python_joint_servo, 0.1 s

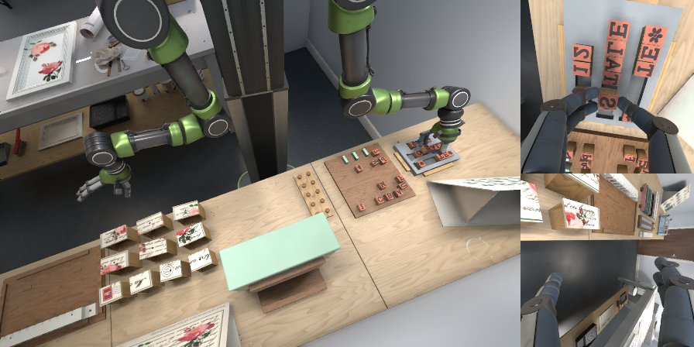R joints 70 -15 125 0 -100 0, 217 -594 1083, 26 -72 -65, 22 -61 76, 126, tips 0 -75 146, 12 74 147, -12 74 147. L joints 86 9 77 36 -77 102, 169 670 920, -6 -1 -100, 97 23 -6, 23, tips 0 21 145, 12 -19 147, -12 -20 147. Torso joints 828. Base. Camera 611 -22 1799, -46 -2 -89, 15 98 -10
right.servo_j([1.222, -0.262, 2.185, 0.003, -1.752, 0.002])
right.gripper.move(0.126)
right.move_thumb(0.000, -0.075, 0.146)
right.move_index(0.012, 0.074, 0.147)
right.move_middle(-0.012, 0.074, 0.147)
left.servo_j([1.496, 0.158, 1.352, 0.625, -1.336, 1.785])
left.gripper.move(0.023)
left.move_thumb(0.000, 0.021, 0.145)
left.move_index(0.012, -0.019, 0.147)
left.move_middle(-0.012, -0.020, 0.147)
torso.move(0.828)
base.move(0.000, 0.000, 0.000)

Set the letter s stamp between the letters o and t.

left.servo_j([1.493, 0.151, 1.354, 0.619, -1.314, 1.782])
left.gripper.move(0.009)
left.move_thumb(0.000, 0.014, 0.143)
left.move_index(0.012, -0.011, 0.145)
left.move_middle(-0.012, -0.013, 0.145)
